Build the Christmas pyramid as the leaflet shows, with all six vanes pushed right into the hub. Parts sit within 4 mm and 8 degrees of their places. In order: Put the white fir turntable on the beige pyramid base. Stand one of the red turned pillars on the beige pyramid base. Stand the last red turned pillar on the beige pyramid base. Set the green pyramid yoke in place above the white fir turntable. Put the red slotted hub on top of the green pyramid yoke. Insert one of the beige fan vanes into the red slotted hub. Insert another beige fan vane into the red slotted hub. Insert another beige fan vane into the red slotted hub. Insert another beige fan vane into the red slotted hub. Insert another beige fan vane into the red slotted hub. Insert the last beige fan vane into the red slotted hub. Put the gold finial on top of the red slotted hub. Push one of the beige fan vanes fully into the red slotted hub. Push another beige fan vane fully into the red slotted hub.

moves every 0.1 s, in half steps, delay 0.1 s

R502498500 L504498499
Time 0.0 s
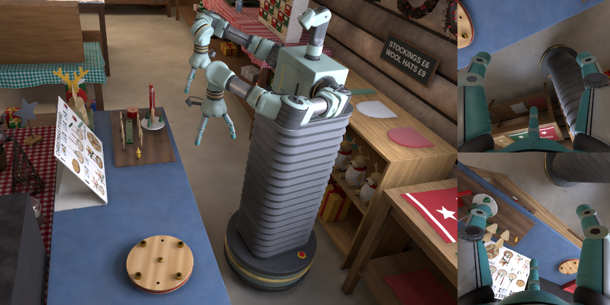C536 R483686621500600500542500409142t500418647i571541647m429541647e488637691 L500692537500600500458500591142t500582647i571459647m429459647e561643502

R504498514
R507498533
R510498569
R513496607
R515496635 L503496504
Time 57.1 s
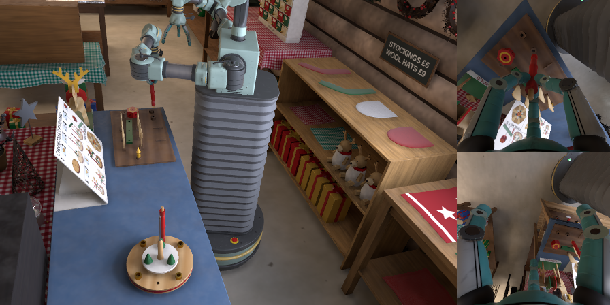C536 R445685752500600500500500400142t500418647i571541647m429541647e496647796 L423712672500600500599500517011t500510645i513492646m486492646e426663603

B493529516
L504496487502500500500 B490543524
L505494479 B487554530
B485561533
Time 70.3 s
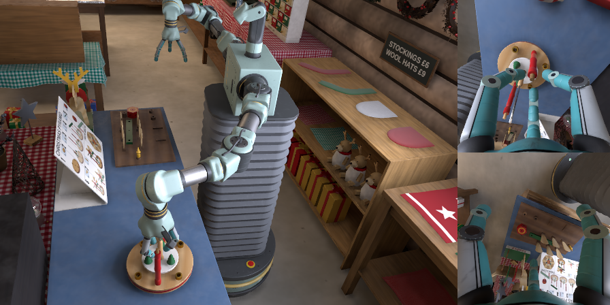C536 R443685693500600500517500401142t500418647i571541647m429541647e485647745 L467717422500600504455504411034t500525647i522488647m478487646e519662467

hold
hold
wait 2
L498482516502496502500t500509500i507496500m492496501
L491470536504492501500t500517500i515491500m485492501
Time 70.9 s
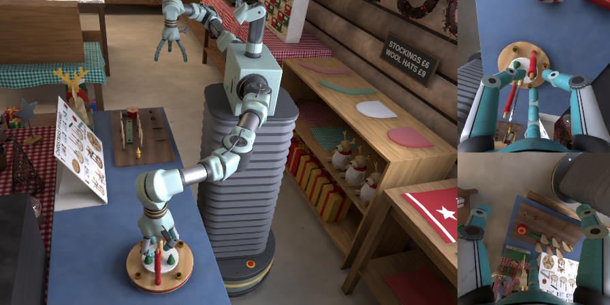C536 R443685693500600500517500401142t500418647i571541647m429541647e485647745 L467717422500600504455504411034t500525647i522488647m478487646e518662467

L479460569510482503500t500524500i521488500m479488500
L468462603514474502500t500526500i524486500m477486500
L459470629519466504500t500526500i524486500m476486500
L455478643521464503500t500527499i524486499m475486499
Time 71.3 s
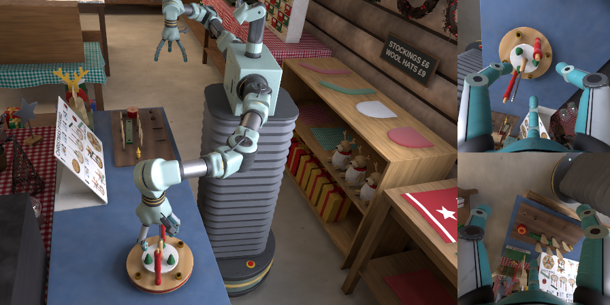C536 R443685693500600500517500401142t500418647i571541647m429541647e485647745 L463712432499600509464508407088t500553647i545474648m455474647e521661466

L454484648521462505500t500524500i522487499m477487499
L454488650521462505500t500517499
L454492648521462505500t500507500
L454496648521466503500i502499500
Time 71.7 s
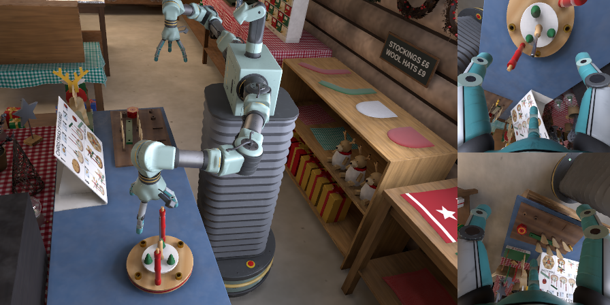C536 R443685693500600500517500401142t500418647i571541647m429541647e485647745 L456710455493598518483517403142t500582647i570460647m429459646e526663466

L454498648521468503500
L454500650520470501500
L454502650518472502500
L454502648518474502500
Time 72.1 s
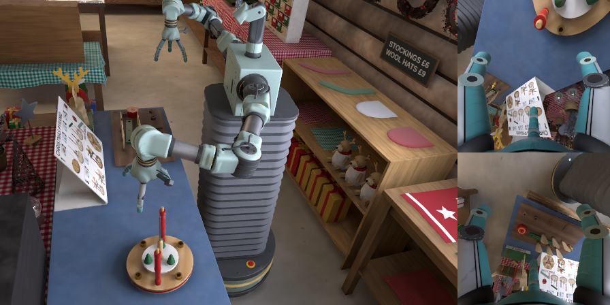C536 R443685693500600500517500401142t500418647i571541647m429541647e485647745 L448710478488596527499527404142t500582647i571459647m429459646e525666466

L454504648516476502500
L456504647516478502500
L456506647514480500500
L456506647514480500500
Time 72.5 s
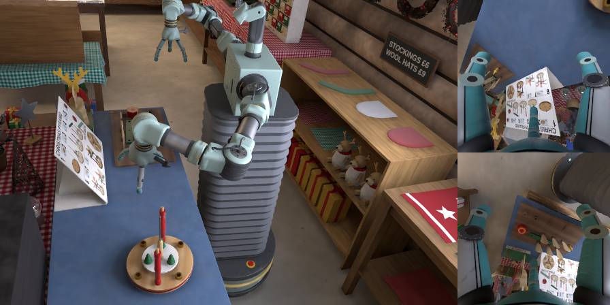C536 R443685693500600500517500401142t500418647i571541647m429541647e485647745 L441711501484593533512535407142t500582647i571459647m429459646e519670467

L454508648514480500500
L454508648514482500500
L456508647512482500500
L456508647512484500500
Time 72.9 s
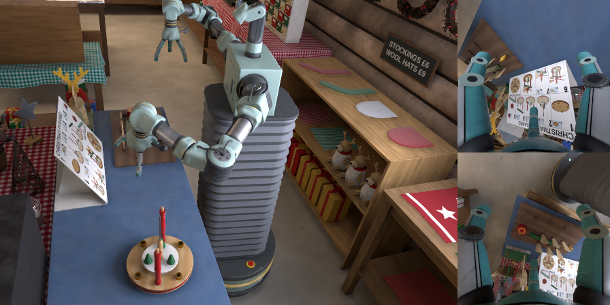C536 R443685693500600500517500401142t500418647i571541647m429541647e485647745 L433712524481591537521541411142t500582647i571459647m429459646e507676472

L456508647512484500500
L456508647512486498500
L456510647512486498500
L456510647512486498500
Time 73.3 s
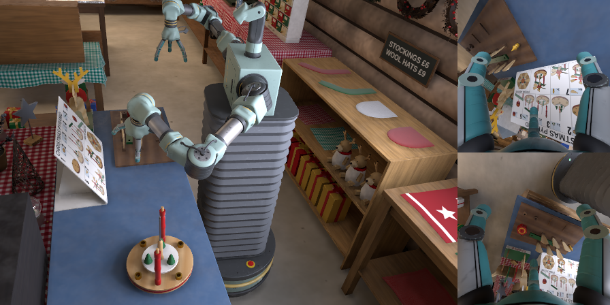C536 R443685693500600500517500401142t500418647i571541647m429541647e485647745 L426714547478589541529546416142t500582647i571459647m429459646e493683480

L455512645510486499500
L455512645510486499500
L455512645510486499500
L455512645512486500500
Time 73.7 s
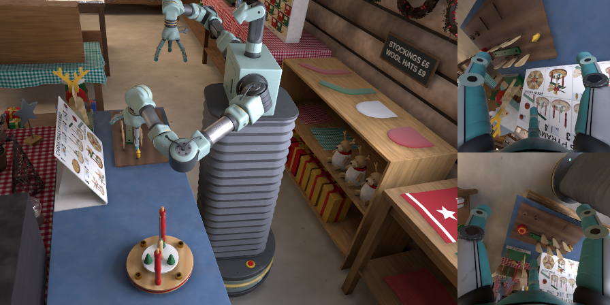C536 R443685693500600500517500401142t500418647i571541647m429541647e485647745 L418716571476587544536550421142t500582647i571459647m429459646e479688494

L455514645512486500500
L455514643512488500500
L455514643510488501500
L455516641510488499500
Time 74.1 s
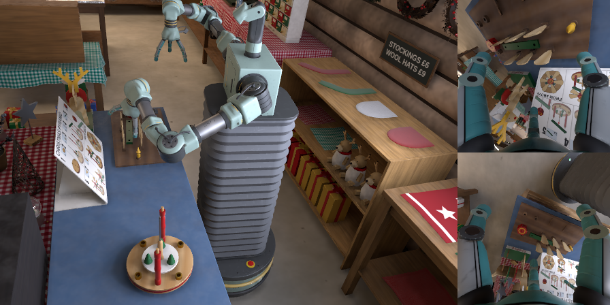C536 R443685693500600500517500401142t500418647i571541647m429541647e486647745 L411718594474584548541554427142t500582647i571459647m429459646e467693511

L453520642510486499500
L451526640510486499500
L447538630510486501500
L447554612510488501500
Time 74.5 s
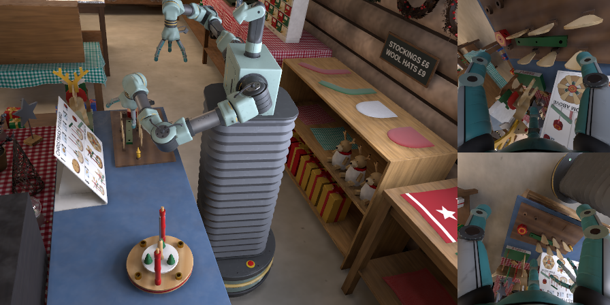C536 R443685693500600500517500401142t500418647i571541647m429541647e485647745 L403722616472582550547557433142t500582647i571459647m429459646e460697530

L453576573
L464590533
L480586505
L491566495
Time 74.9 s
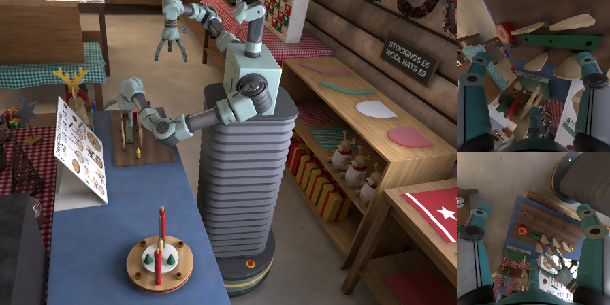C536 R443685693500600500517500401142t500418647i571541647m429541647e485647745 L396734629470580551550559437142t500582647i571459647m429459646e459702546

L499538494
hold
hold
hold
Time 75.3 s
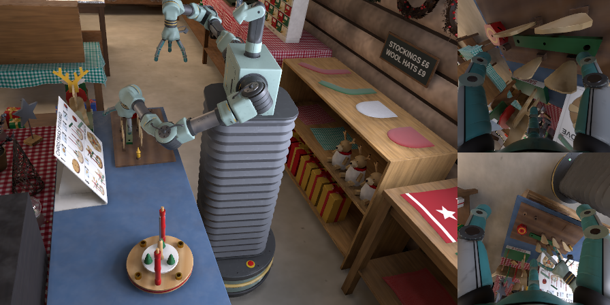C536 R443685693500600500517500401142t500418647i571541647m429541647e485647745 L395741628469580552550560437142t500582647i571459647m429459646e461707547

hold
hold
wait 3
L503498495
hold
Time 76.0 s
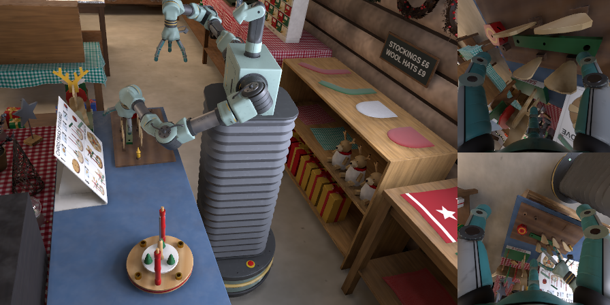C536 R443685693500600500517500401142t500418647i571541647m429541647e485647745 L395741628469580552550560437142t500582647i571459647m429459646e461707547

hold
hold
L502512498
L502528498
L500540498
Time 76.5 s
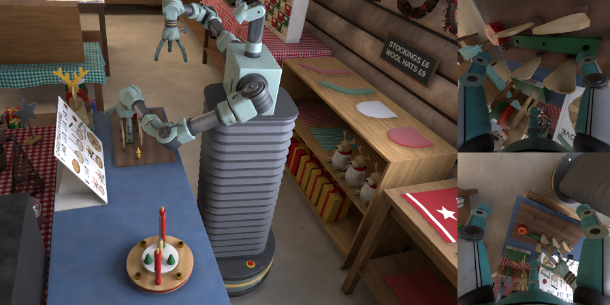C536 R443685693500600500517500401142t500418647i571541647m429541647e485647745 L395741628469580552550560437142t500582647i571459647m429459646e461707547

L500544498
L500538498
L503530495
L508518485
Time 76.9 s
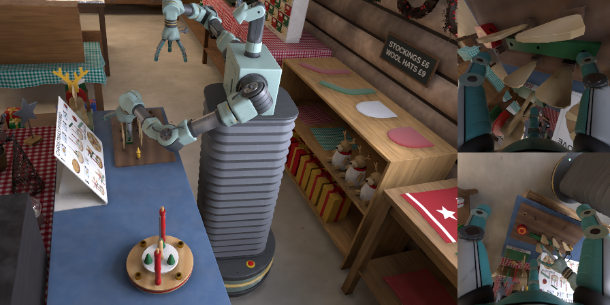C536 R443685693500600500517500401142t500418647i571541647m429541647e485647745 L394748628469580552550560437142t500582647i571459647m429459646e463710548

L512508472
L515508460500500500500
L516506451t500505498
L517504447t500508497
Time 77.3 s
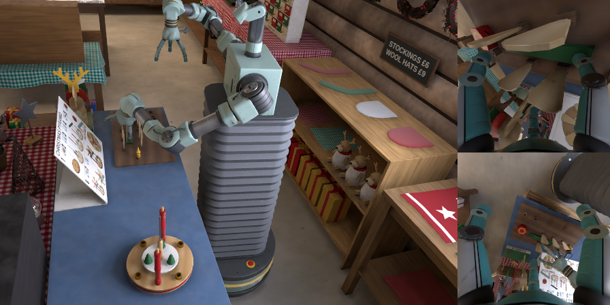C536 R443685693500600500517500401142t500418647i571541647m429541647e485647745 L395750625469580551550559437142t500576649i571459647m429459646e464711546

L519504445t500509496
L519504445t500511496
L518504443t500511496
L516504443t500511496
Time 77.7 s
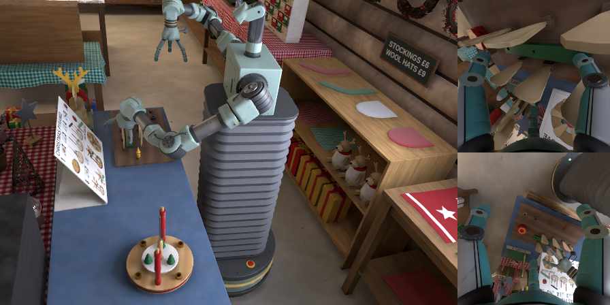C536 R443685693500600500517500401142t500418647i571541647m429541647e485647745 L398750618469580551550559437142t500577648i571459647m429459646e466713539

L516504441t500511496
L514506442t500511496
L514506440t500511496
L514506440
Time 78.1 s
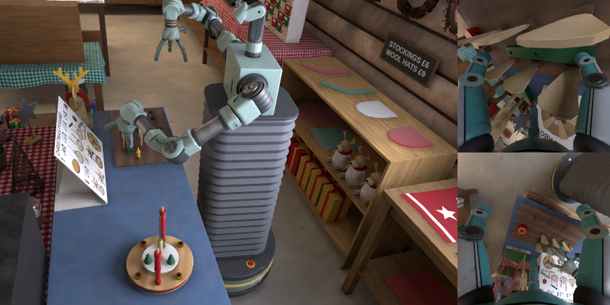C536 R443685693500600500517500401142t500418647i571541647m429541647e485647745 L399749610470580551550559437142t500581647i571459647m429459646e469713532

L516508437t500510496
L516508439e520500453
L516508439
L516508439t500509495
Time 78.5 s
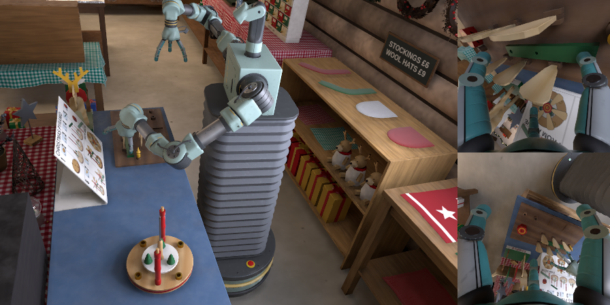C536 R443685693500600500517500401142t500418647i571541647m429541647e485647745 L401749601470580551550559437142t500582647i571459647m429459646e471713525

L516508439
L516508439
L516506441
L515506445
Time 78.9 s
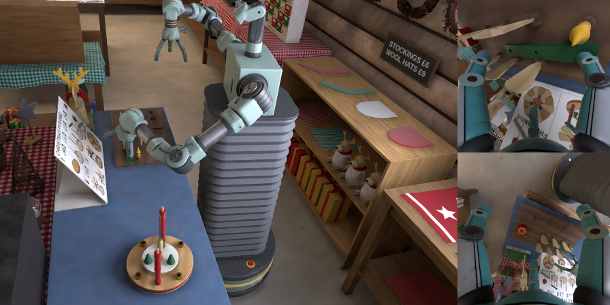C536 R443685693500600500517500401142t500418647i571541647m429541647e485647745 L403749593470580551550559437142t500582646i571459647m429459646e474713518

L514504452
L511496462t500509497
L508484473
L505466481t500507498
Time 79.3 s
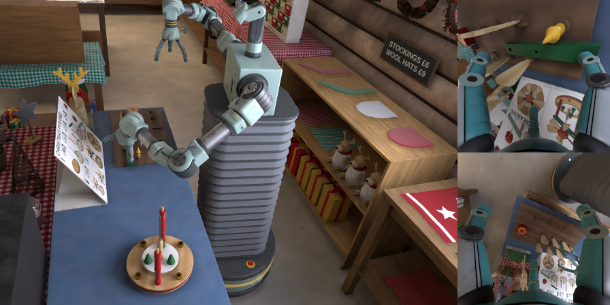C536 R443685693500600500517500401142t500418647i571541647m429541647e485647745 L405749586470580551550559437142t500584645i571459647m429459646e478712513

L503446492t500502499
L502440498t500495502
L504446499t500492503
L504464499t500493503
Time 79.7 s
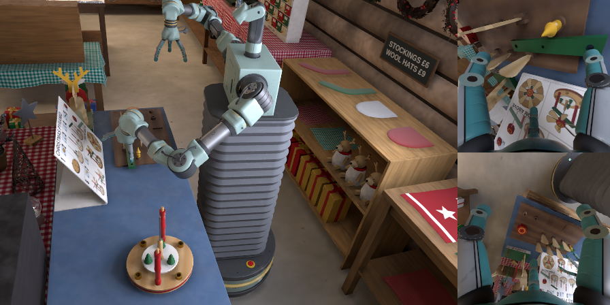C536 R443685693500600500517500401142t500418647i571541647m429541647e485647745 L405743584469580551550559437142t500589644i571459647m429459646e477710510

hold
hold
L502496498
L502496498
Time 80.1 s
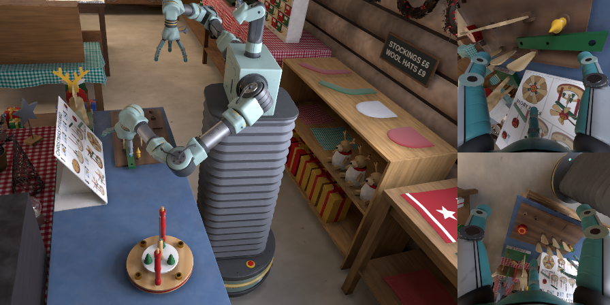C536 R443685693500600500517500401142t500418647i571541647m429541647e485647745 L405739584469580551550560437142t500583647i571459647m429459646e476708510

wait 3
L506496499496506501500t500491500i493504500m508504500
L508492499490514503500t500488500i490506500m511506500
L512482500481530509500t500489500i490505500m510506500
L512472500474542514500t500492500i491505500m510506500
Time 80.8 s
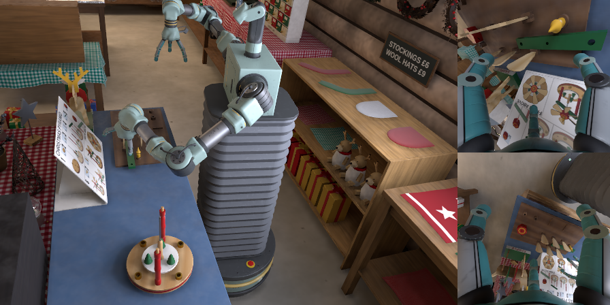C536 R443685693500600500517500401142t500418647i571541647m429541647e485647745 L405739584470581551548559435133t500575647i565463647m436463647e476707510

L512464502468552517500t500494500i491505500m510506500
L512458502466558517500t500495500i491505500m510506500
L512456502464560517500t500494500i491505500m510506500
L514460502464562517500t500493500i491505500m510506500
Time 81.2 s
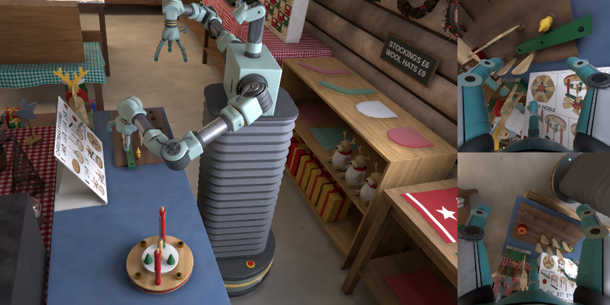C536 R443685693500600500517500401142t500418647i571541647m429541647e485647745 L407735584475586545525550417109t500565647i554469647m448470647e471698509

L516468502464562517500t500492500i491506500m510506500
L519478504466562515500t500492500i491506500m510506500
L521496503467564511500t500492500i490506500m510506500
L519514504471566508500t500492500i490506500m509505500
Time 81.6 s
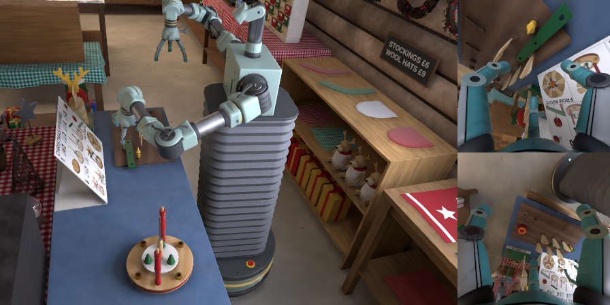C536 R443685693500600500517500401142t500418647i571541647m429541647e485647745 L409730584480592535491534406086t500556647i543475647m459477647e465687510

L516528502472568504500t500492500i491505500m505502500
L514534502474568502500t500489500i495503500m504502500
L512536502474568502500t500488500i497502500m502501500
L510540501476568499500t500496499i493504498m506504498
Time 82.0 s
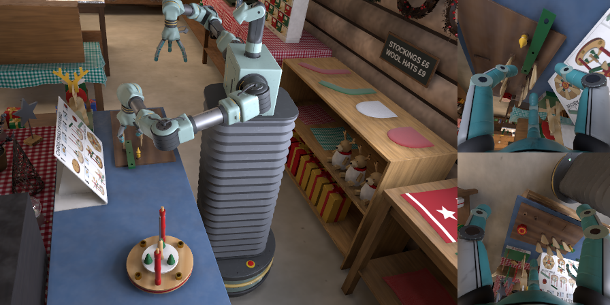C536 R443685693500600500517500401142t500418647i571541647m429541647e485647745 L411733585488596526457518412065t500546647i533481647m467481647e462681514

L508540501476570499500t500488497i482510494m517510494
L508542501476570499500t500497500i500499500m499500500
L508542503476570499500
L510544503478568499500
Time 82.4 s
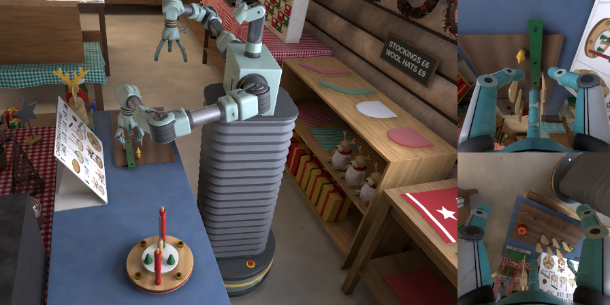C536 R443685693500600500517500401142t500418647i571541647m429541647e485647745 L413740585496599516427508432041t500534645i522487644m478487644e458678520

L510546503480560499500i505498501
L508544501482552500500
L506540499486538500500i501500500
L506534499490526501500
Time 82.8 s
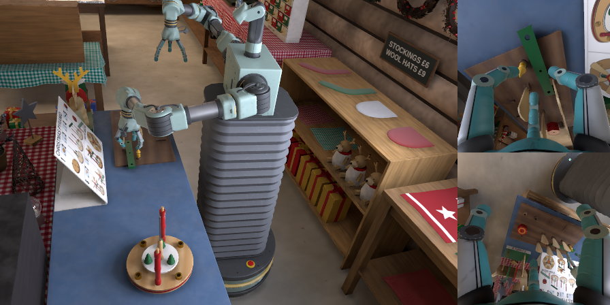C536 R443685693500600500517500401142t500418647i571541647m429541647e485647745 L414747585500600505409502460056t500536647i531482647m469482646e455677526

L504522497496514501500
hold
hold
hold
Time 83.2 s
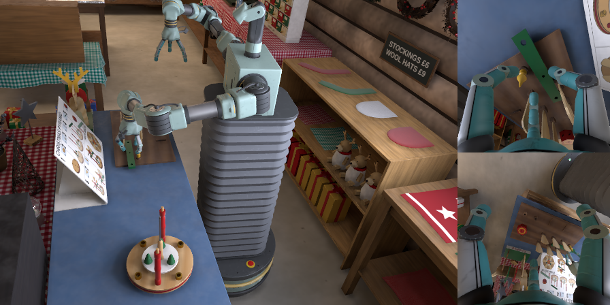C536 R443685693500600500517500401142t500418647i571541647m429541647e485647745 L414752585500600500404500471057t500536647i531482647m468482646e455678529

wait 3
L500514500498500500500
L498534500
L498552500
L498558500
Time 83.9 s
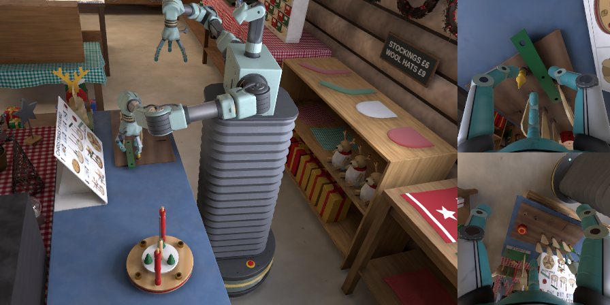C536 R443685693500600500517500401142t500418647i571541647m429541647e485647745 L414754585500600500404500471057t500536647i531482647m468482646e455679530

L500550500
L502538498
hold
hold
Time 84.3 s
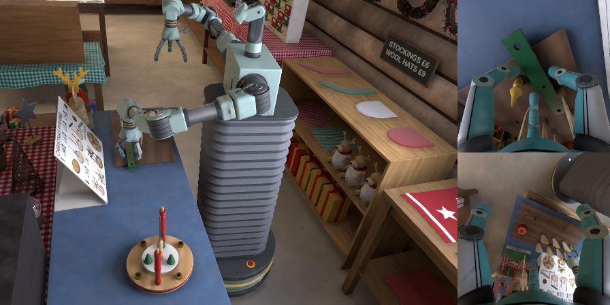C536 R443685693500600500517500401142t500418647i571541647m429541647e485647745 L413763586501600500404501471057t500536647i531482647m468482646e455684532

hold
hold
L502498500
hold
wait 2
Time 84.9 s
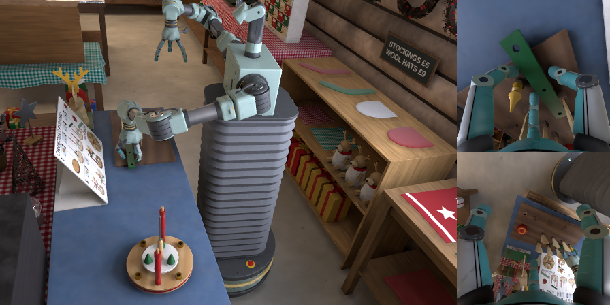C536 R443685693500600500517500401142t500418647i571541647m429541647e485647745 L413764585500600500404500471057t500536647i532482647m468482646e455685532

hold
hold
hold
L502500500
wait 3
Lt500494500i495502500m504502500
hold
Lt500494500i495502500m504502500
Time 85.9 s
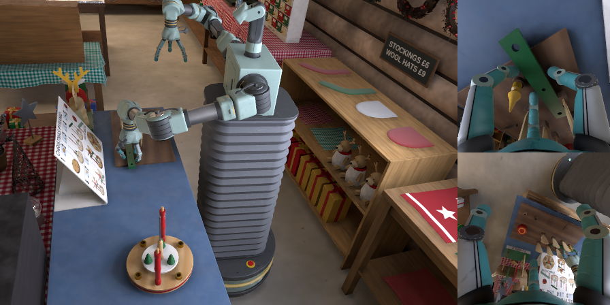C536 R443685693500600500517500401142t500418647i571541647m429541647e485647745 L413764586500600500404500471053t500534647i530482647m470483646e455685532

Lt500494500i495503500m504502500
Lt500494500m504502500
Lt500494500i496503500m504502500
Lt500499499i500501500m504503500
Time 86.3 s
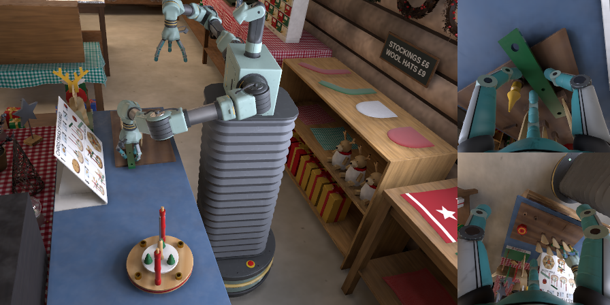C536 R443685693500600500517500401142t500418647i571541647m429541647e485647745 L413764586500600500404500471043t500528647i526485647m474484647e455685532

Lt500500499m504503500
L506500497m504504500
L504494497m505503500
L503486495m505503500
L503478495m506504500
L504470497m506505499
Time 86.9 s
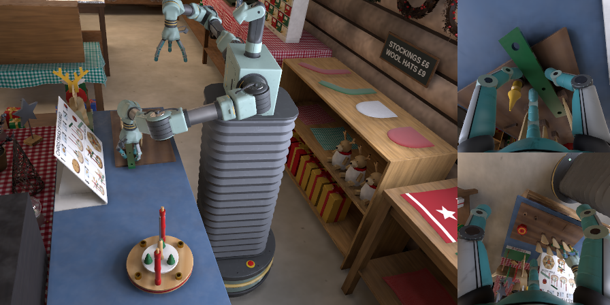C536 R443685693500600500517500401142t500418647i571541647m429541647e485647745 L413763586500600500404500471041t500530647i526485647m478486647e455685532

L502460500m506505499
L502452500m507505499
L502450500t500499500m506506499
L504454497m507506499
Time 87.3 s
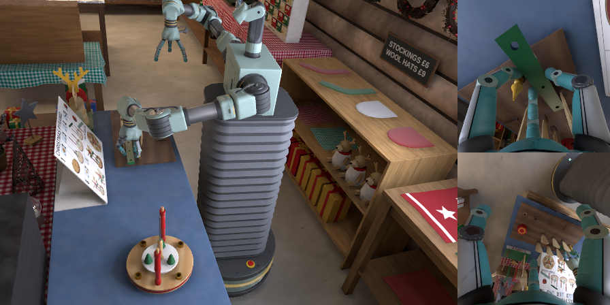C536 R443685693500600500517500401142t500418647i571541647m429541647e485647745 L413759586500600500404500471039t500530647i526485647m482487648e455682531

L502468498t500496499i497501499m504505498
Lt500492497i493504497m506506495
Lt500489496i490505496m507508494
Lt500490497i493504498
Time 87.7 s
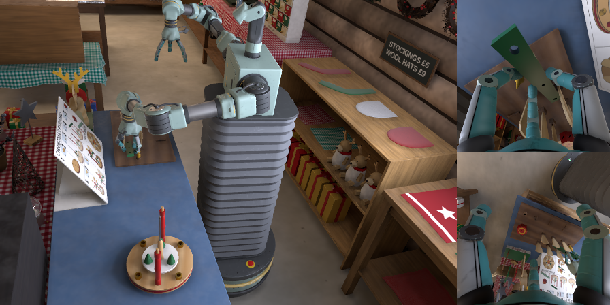C536 R443685693500600500517500401142t500418647i571541647m429541647e485647745 L413753586500600500404500471035t500531647i524486646m486489648e454678530

Lt500492497i497503499m505509496
Li498503499m507508496
hold
hold
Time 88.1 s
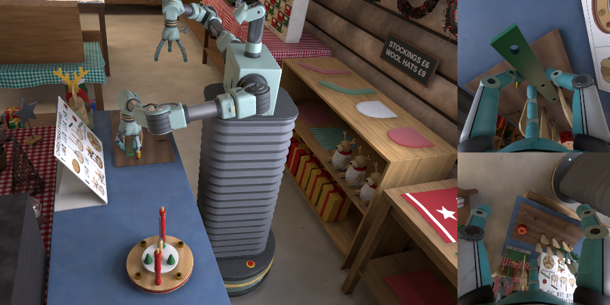C536 R443685693500600500517500401142t500418647i571541647m429541647e485647745 L413753586500600500404500471031t500530647i519488645m487488646e454678530

L499494494500504500500
L498492488500508500500
L501490478500508500500
L506494467500506500500
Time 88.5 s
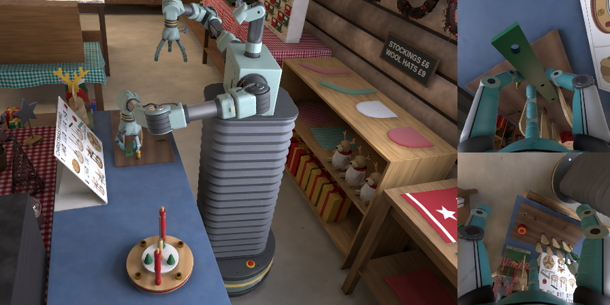C536 R443685693500600500517500401142t500418647i571541647m429541647e485647745 L413753585500600500404500472030t500530646i519488644m489488646e454678530

L511496460
L514498458
L514496458t500492498m504509497
L516498455
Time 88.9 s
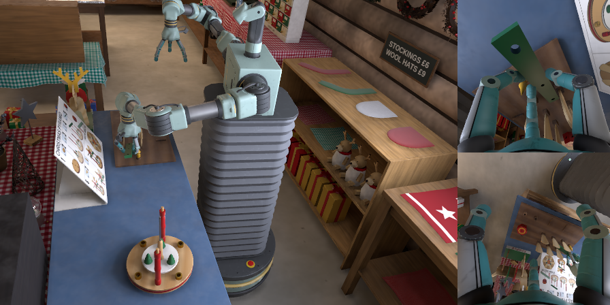C536 R443685693500600500517500401142t500418647i571541647m429541647e485647745 L414752580501600500403500475030t500530646i519488644m489488646e456677525

L516500453
L517506449
L518510443
L522514440
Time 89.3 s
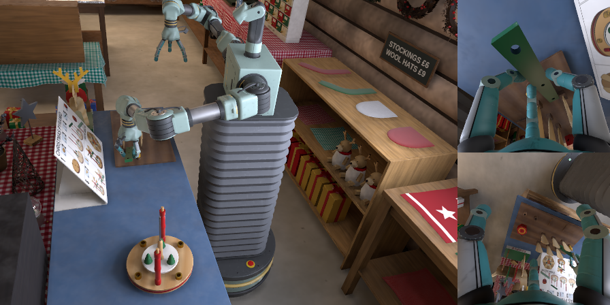C536 R443685693500600500517500401142t500418647i571541647m429541647e485647745 L416752573500600499403500475030t500530647i518488644m489489646e458677519

L522516438
L524518438
L522518436
L522518438
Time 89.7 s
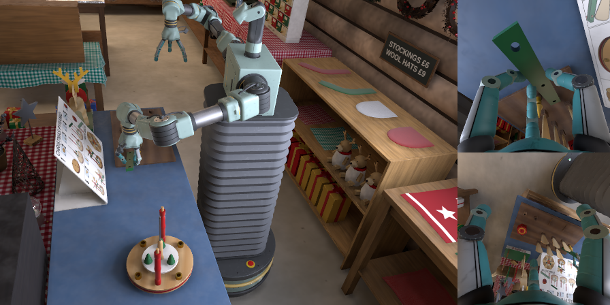C536 R443685693500600500517500401142t500418647i571541647m429541647e486647745 L418755564500600500403500475029t500530647i518488644m489489646e462678512

L522518436
L522520438
L522518440
L518516443
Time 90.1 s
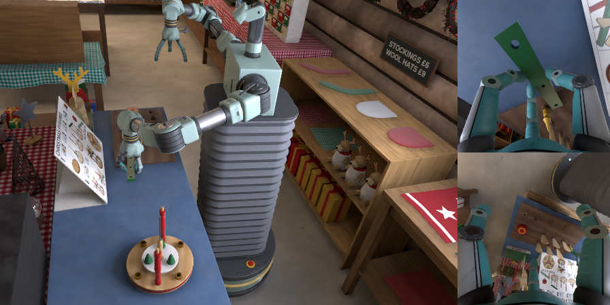C536 R443685693500600500517500401142t500418647i571541647m429541647e486647745 L421758554501600500403500475029t500530647i518489644m489489646e467679504

L519512447
L518510451
L516512457t500491497i500502500m503509497
L513514464
